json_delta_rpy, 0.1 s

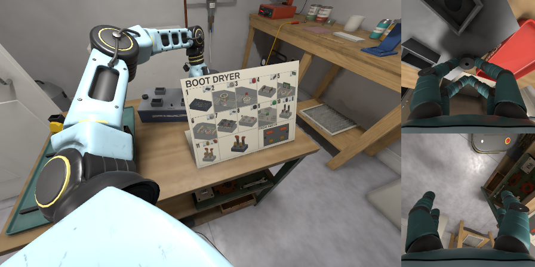R 382 -261 183, 0 0 -100, 0 100 0, 112, tips 19 -66 131, 19 66 131, -19 66 131, -19 -66 131. L 542 427 98, -1 -26 -97, 100 -7 0, 21, tips 19 16 130, 19 -21 130, -19 -5 128, -19 6 127. Base. Head 42 48. Camera 112 52 472, 49 45 -75, 67 -74 0

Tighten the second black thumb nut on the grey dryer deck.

{"left": {"position": {"x": -1.2, "y": -0.1, "z": -1.0}, "rotation": {"roll": 0.0, "pitch": 0.0, "yaw": -4.2}, "grip": 0.05}}
